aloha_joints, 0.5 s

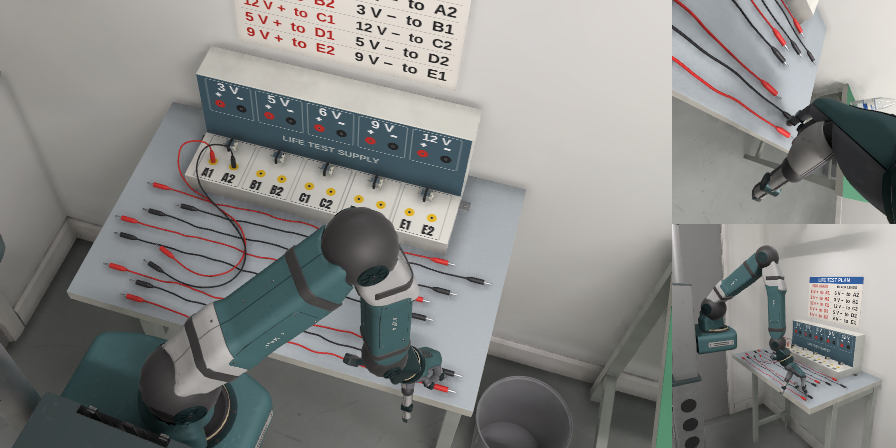R joints 49 44 133 -28 -40, 315 -313 32, -29 -26 -92, 93 -30 -21, 72, tips 15 -13 123, 15 106 124, 6 43 74. Torso joints 706. Base. Camera -316 -374 1517, 52 20 -83, 36 -93 0
[0.862, 0.775, 2.326, -0.490, -0.697, 0.75, 0.015, -0.013, 0.123, 0.015, 0.106, 0.124, 0.006, 0.043, 0.074, 0.706, 0.000, 0.000, 0.000]

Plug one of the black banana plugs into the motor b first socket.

[0.823, 0.804, 2.262, -0.438, -0.647, 0.75, 0.015, -0.012, 0.123, 0.015, 0.106, 0.123, 0.006, 0.043, 0.074, 0.706, 0.000, 0.000, 0.000]
